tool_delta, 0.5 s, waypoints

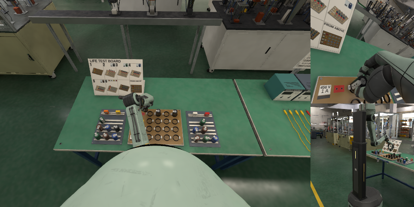R -70 792 525, -1 100 0, 56 0 83, 26, tips 19 32 149, 31 77 150, 8 77 150, -14 52 68. Base. Head 0 55. Camera 928, 0 82 57, 100 0 0

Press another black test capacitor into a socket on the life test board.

R480523535500500522486t503531490i497484495m500487495r500500500 B500500500
